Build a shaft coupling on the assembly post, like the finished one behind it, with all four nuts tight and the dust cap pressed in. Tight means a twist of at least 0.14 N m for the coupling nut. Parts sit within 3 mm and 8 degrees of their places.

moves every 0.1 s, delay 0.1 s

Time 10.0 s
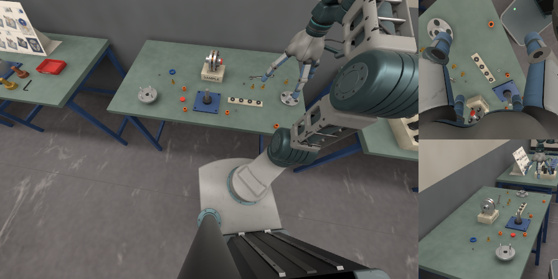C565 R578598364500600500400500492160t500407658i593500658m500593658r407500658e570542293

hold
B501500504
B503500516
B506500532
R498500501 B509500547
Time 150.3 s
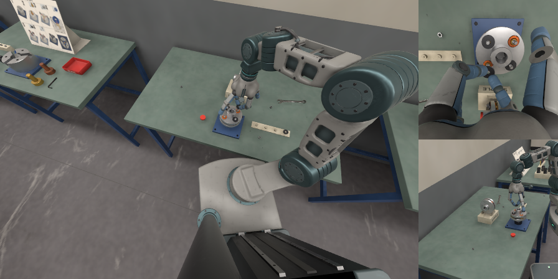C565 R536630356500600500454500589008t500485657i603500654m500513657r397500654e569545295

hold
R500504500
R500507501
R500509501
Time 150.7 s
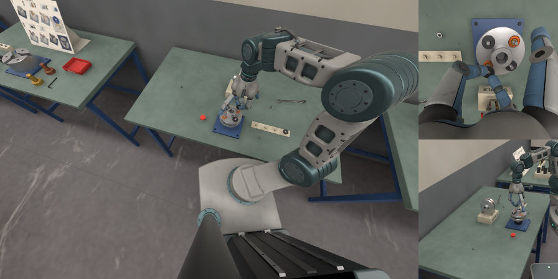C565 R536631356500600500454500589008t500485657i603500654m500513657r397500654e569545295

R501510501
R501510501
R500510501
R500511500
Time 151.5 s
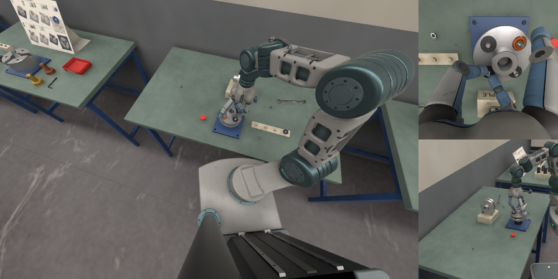C565 R536639357500600500454500589008t500485657i603500654m500513657r397500654e567546298

Rt500504498i502500499m500494497r498500499
Rt500500499i510500494m500500498r490500494
Rt500495500i514500490m500506500r486500490
Rt500493500i514500490m500509500r486500490
Ri512500490r488500490
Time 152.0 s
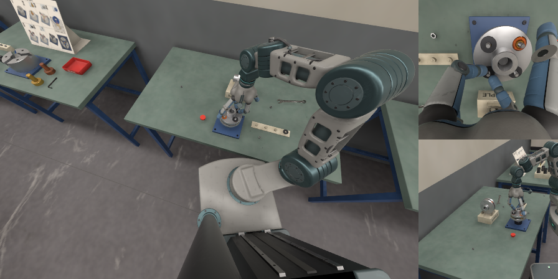C565 R536639356500600500454500589016t500481657i614500646m500517657r386500646e567546298

R500500500i509500492r491500492
Ri506500495r494500495
hold
hold
hold
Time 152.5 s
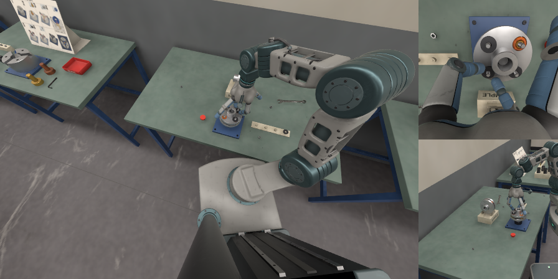C565 R536639356500600500454500589024t500478657i624500638m500522657r376500638e567546298

R500494500t500493500m500507500
R500488500
R500482500
R503481499
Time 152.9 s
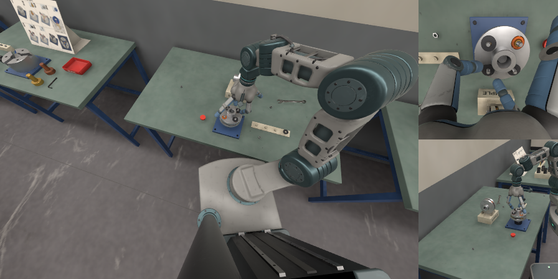C565 R536636356500600500454500589036t500472657i624500638m500527657r376500638e568545297

R518489495
R535500490
R547509487
R551514485
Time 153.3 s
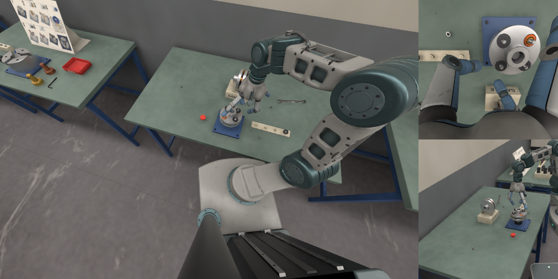C565 R546633354500600500454500589038t500471657i624500638m500529657r376500638e572544292

R552517485
R553518485
R552518486
R552519486
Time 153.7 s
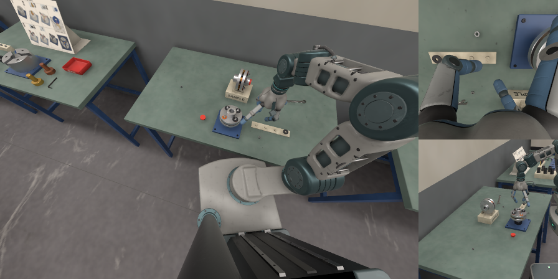C565 R568640347500600500454500589038t500471657i624500638m500529657r376500638e577543284

R551520485
R551520485
R549520486
R546521487e513508502
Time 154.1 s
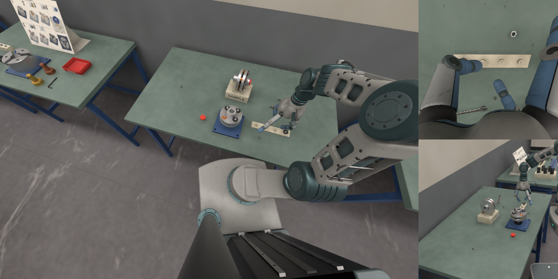C565 R590648341499600500454500589038t500471657i624500638m500529657r376500638e581544281

R535520491
R522516493
R510509498
hold
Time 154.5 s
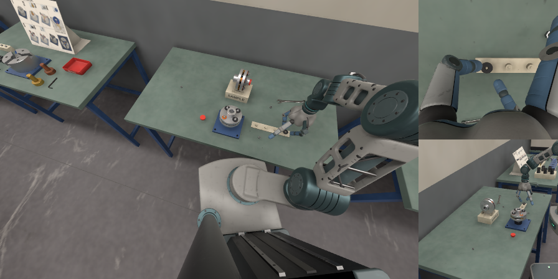C565 R603656337500600500454500589038t500471657i624500638m500529657r376500638e586547283

R500500500
hold
hold
R500500500
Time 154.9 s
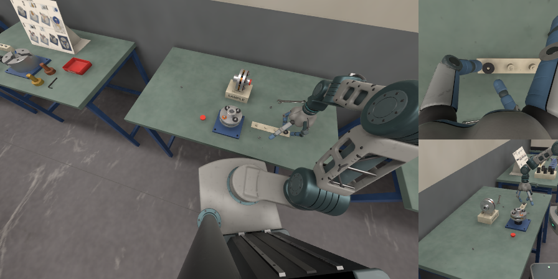C565 R604657337500600500454500589038t500471657i624500638m500529657r376500638e586547283

R500503500t500504500m500496500
R500508500
R500511500t500504500m500496500
R500511501t500504500m500496500
R500508500t500501500m500498500
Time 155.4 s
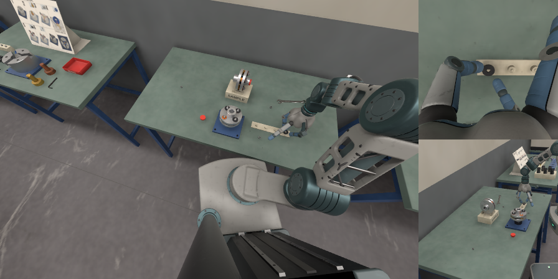C565 R604660337500600500454500589031t500475657i624500638m500525657r376500638e587548285

Rt500504498i496500504m500493497r505500504
Rt500501500i501500500m500498500r499500500
R500500500t500503499i497500503m500495498r503500503
Rt500503499i495500504m500496498r506500505
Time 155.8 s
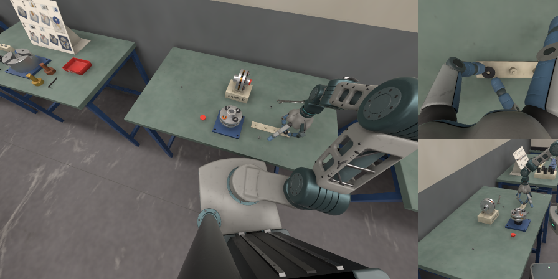C565 R604662338500600500454500589023t500479656i622500640m500520656r378500640e587548286

Rt500503501i501500499m500498501r499500499
Ri503500497
Rt500501502
Rt500504500m500498501
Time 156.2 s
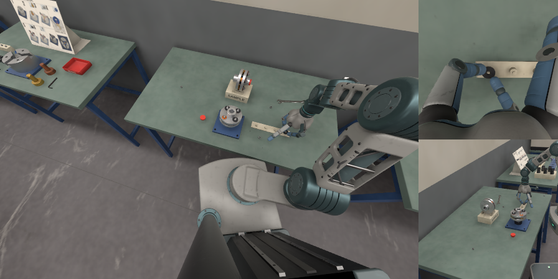C565 R604662338500600500454500589018t500481657i622500640m500518656r379500641e587549286

Rt500505500m500496501
Rt500505500r499500499
Rt500505500m500495500
Rt500505500m500494500
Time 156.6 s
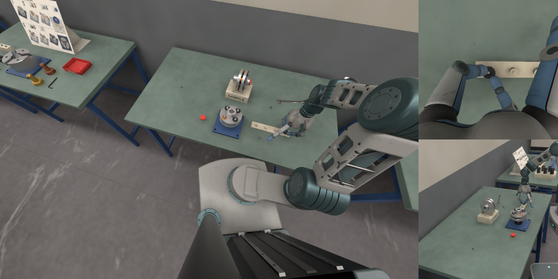C565 R604661338500600500454500589012t500485658i624500638m500516658r377500639e587548286

Rt500501500m500494500
Rt500502498m500497498
Rt500506496i496500503m500492495r504500503
Ri493500506r507500506
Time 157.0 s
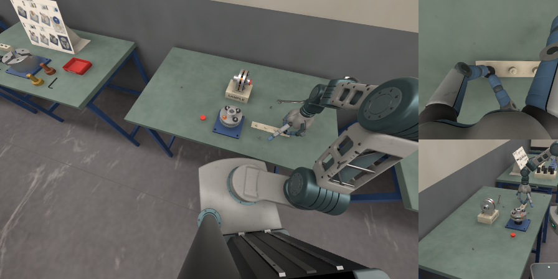C565 R604661338500600500454500589008t500486658i624500638m500513658r376500638e587548286

hold
Ri493500505r507500505
Ri493500505r507500505
Ri493500505r507500505
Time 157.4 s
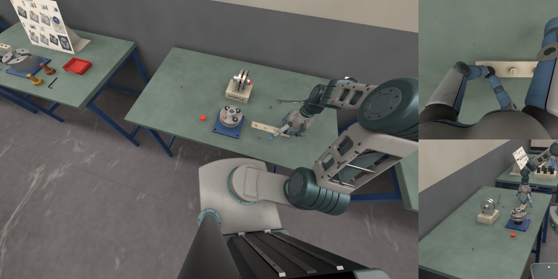C565 R604661338500600500454500589008t500487658i617500644m500514658r383500644e587548286

Ri494500504r506500504
R500498500i494500504r506500504
R500493500i494500504r506500504
R492485501
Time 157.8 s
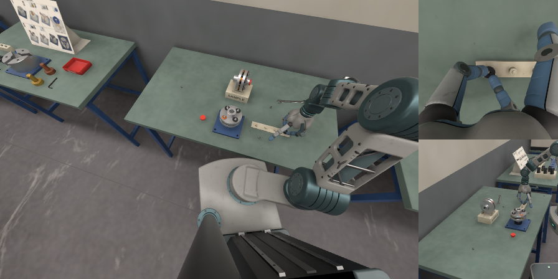C565 R604661338500600500454500589008t500487658i610500649m500514658r390500649e587548286

R478479503i495500503r506500503
R464477504
R455477505
R452478505
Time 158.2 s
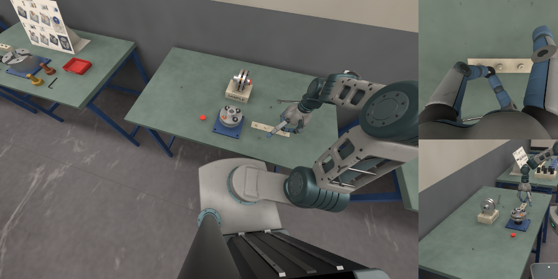C565 R595653339500600500454500589008t500487658i604500652m500514658r397500653e583545281

R450479506
R450480506
R450480506
R450480506
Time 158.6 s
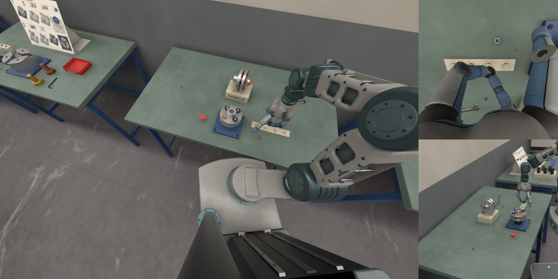C565 R572643341501600500455500589008t500487658i603500653m500514658r398500653e578543278

R450480506
R450481506e492502509
R450481506
R450482505
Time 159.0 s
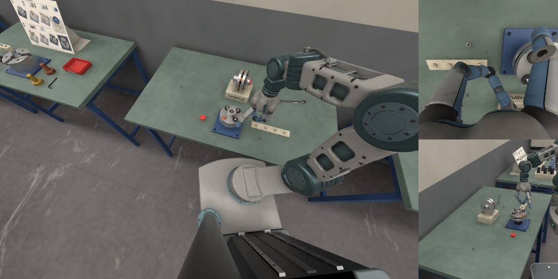C565 R551634344501600500455500589008t500487657i603500653m500514658r398500653e575543282

R449483507
R450487507
R450492506
R459499504
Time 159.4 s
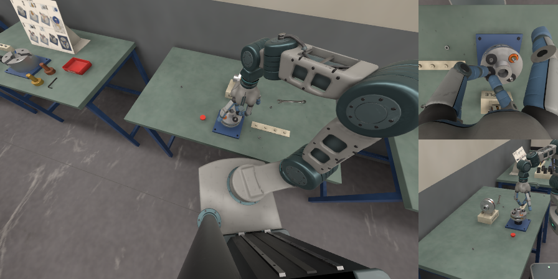C565 R529628346501600500455500589008t500487657i603500653m500514658r398500653e569543291

R473508503
R486511501
R495506501
hold
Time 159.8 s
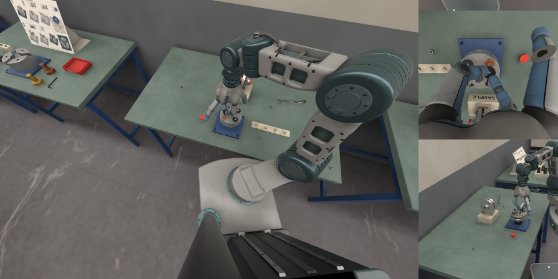C565 R519631347500600500455500589007t500487657i603500653m500514658r398500653e564544296

hold
hold
R500504500
R501508500
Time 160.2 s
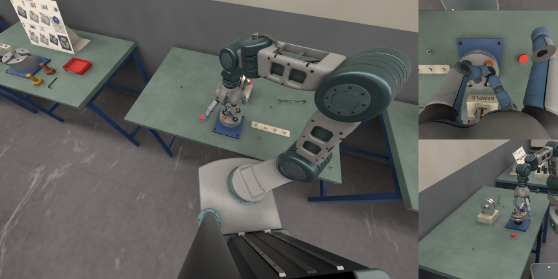C565 R519631347500600500454500589008t500487657i603500653m500514658r398500653e565544296

R501509500
R501509499
R500510499
R500511500
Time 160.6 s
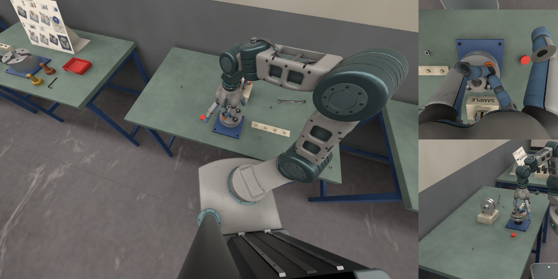C565 R519635347500600500454500589008t500487657i603500653m500514658r398500653e564545296

R500511500
R500510500
hold
hold
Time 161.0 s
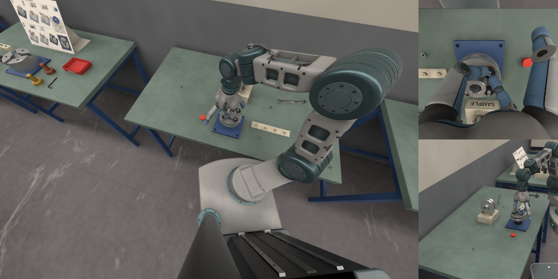C565 R519639347500600500454500589008t500487657i603500653m500514658r398500653e563545297

hold
R500501500t500505498i501500499m500492496r498500499
Rt500499499i510500494m500498498r489500494
Rt500493500i518500488m500505499r485500491
Rt500492500i517500488m500507500r481500486
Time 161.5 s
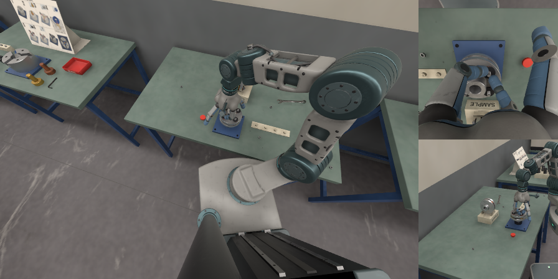C565 R519639347500600500454500589008t500487657i605500652m500514658r396500652e563545297

Rt500492501i512500490m500509501r486500489
Rt500496500i507500494m500505500
Rt500499500m500502500r497500497
Rr499500499
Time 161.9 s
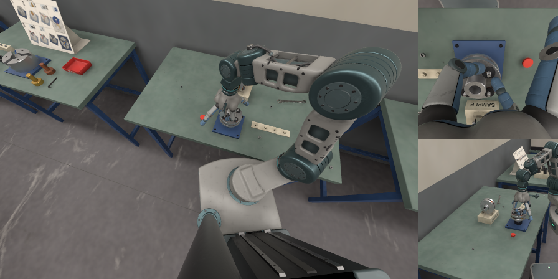C565 R519639347500600500454500589024t500478657i624500638m500522657r377500638e563545297

hold
hold
R500492500e501501495
R500484500
R501479500
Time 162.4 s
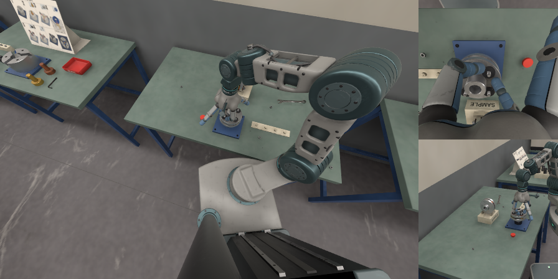C565 R519638347500600500454500589024t500479657i624500638m500522657r376500638e563545296

R500480501
R500487501
hold
R500500500
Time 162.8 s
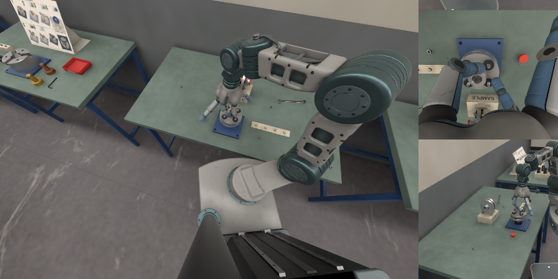C565 R519630347500600500454500589024t500479657i624500638m500522657r376500638e565545295

hold
Rt500499500
Rt500490504m500510504
Rt500466507m500533507
Rt500447504m500557504
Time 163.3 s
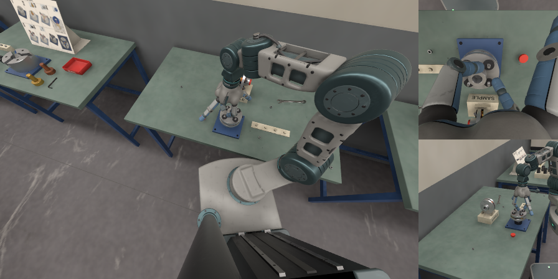C565 R519630347500600500454500589034t500473660i624500638m500526659r376500638e565545295

Rt500444497m500561497
Rt500459493m500544493
hold
hold
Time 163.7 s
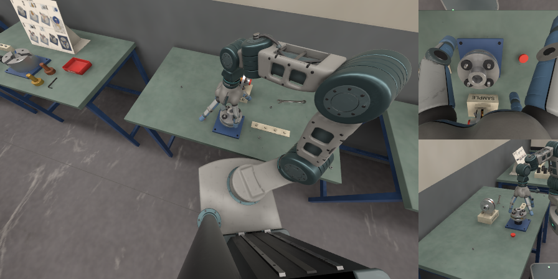C565 R519630347500600500454500589158t500411659i624500638m500588660r376500638e565545295

hold
R494494507500498500500t500505500m500495500
R486490516500495500500t500512500m500489500
R475495529500493500500m500489500
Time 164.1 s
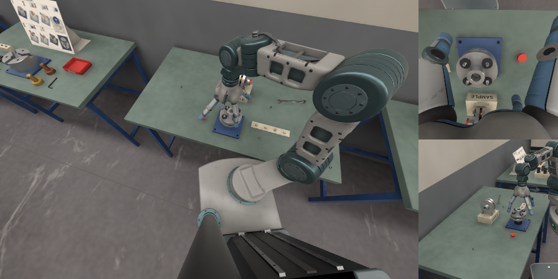C565 R518629349500600500453500588160t500410658i624500638m500590658r376500638e564545296

R468504537500491500500t500510499m500490499
R464511542500490500500t500511499m500490499
R463514542501489500500t500511500m500489500
R463516542501489500500t500512500m500488500
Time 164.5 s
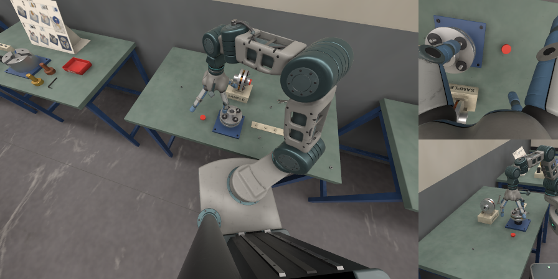C565 R505631365500600499441501581132t500425657i624500638m500576657r376500638e554549311

R463518542501489500500t500513500m500488500e465523539
R463519542501490501500t500512500m500489500e466527539
R464519542501490501500t500512500m500488500
R464518541501490501500t500512500m500488500
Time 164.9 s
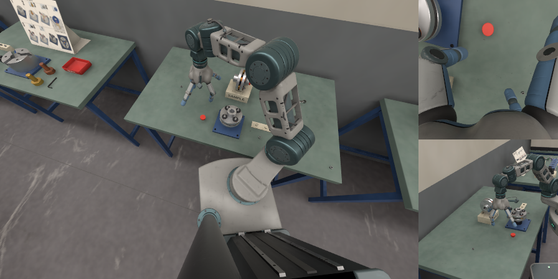C565 R489638382500600499430501571104t500440657i624500638m500563658r376500638e539559328

R463519542501489500500t500512500m500488500
R463519542502489500500t500512492m500488500
R464519541502490501500t500512483m500488492
R464521541501490501500t500513474m500488483
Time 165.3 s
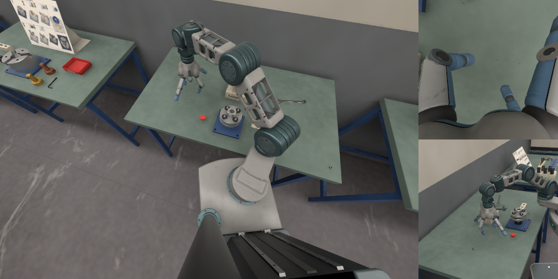C565 R474646400501600499419501559074t500456653i624500638m500549658r376500638e523570345

R465523541501489500500t500512478m500487473
R466527538501489500500t500511486m500488476
R470528534502491501500t500510495m500489485
R479527524502495501500m500490493
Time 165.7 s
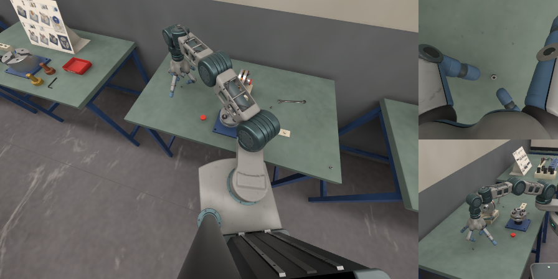C565 R460656416501600498411501546043t500471628i624500638m500533631r376500638e505585358

R488523514t500505500m500491498
R495513506t500504500m500494499
Rt500501500
R500501501501499500500t500502498i499500501m500498498r501500501
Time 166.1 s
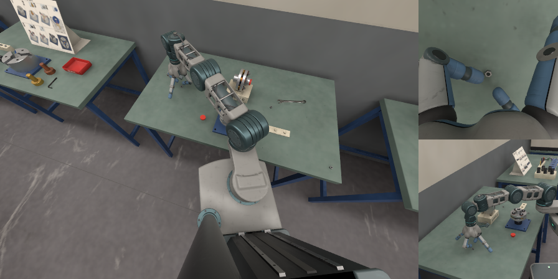C565 R456664422500600500410500543026t500478628i624500638m500523628r376500638e497595362

R500500500t500501500i499500500m500499500r499500500
R499500500500500500500t500502499i499500501m500498499r501500501
Rt500502499i495500504m500497498r505500504
R500500500t500500501i501500499m500499500r499500500
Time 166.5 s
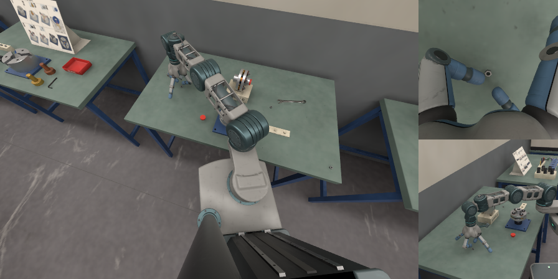C565 R455664422500600500410500543023t500480627i623500639m500522627r377500639e496595362

R501501500t500499501
R501506500
R500512501m500500501r499500499
R499517501e500512501
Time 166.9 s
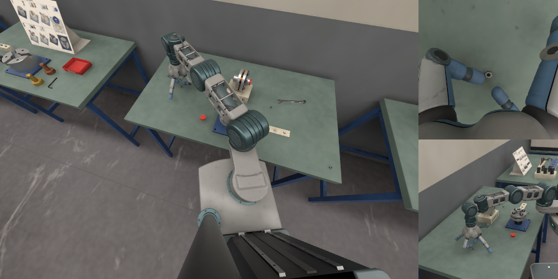C565 R456665422500600500410500543023t500479628i624500638m500521627r376500638e496596362

R499518501500499500500
R500516501
R500512501
R500510500i499500502
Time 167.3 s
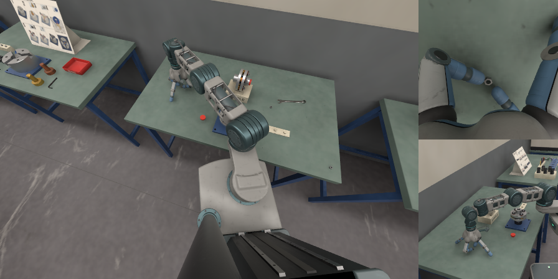C565 R455671422500600500409500542023t500479628i626500636m500521627r374500636e496600363

R500509500i498500502r502500502
Rr504500503
Ri496500504r504500504
Rt500505500m500495500
Rr503500503
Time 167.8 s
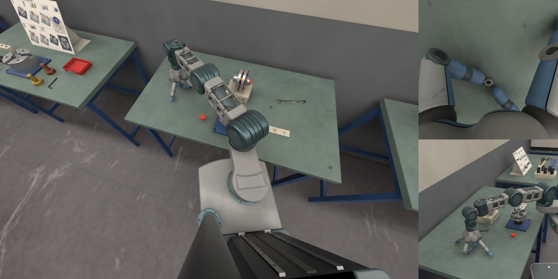C565 R455672423500600500409500542023t500479628i628500635m500521627r373500635e496600364

Rt500505500i497500503m500495500
Rt500505500m500495500
Rt500505500m500495500
Rt500505500m500495500
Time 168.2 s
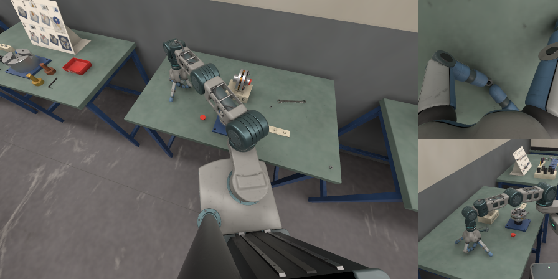C565 R455672423500600500409500542008t500487628i627500635m500514627r373500635e496600364

Rt500505500m500495500
Rt500505500m500495500
Rt500501498i496500504m500498498r504500504
Rt500502497i493500507m500496496r506500506
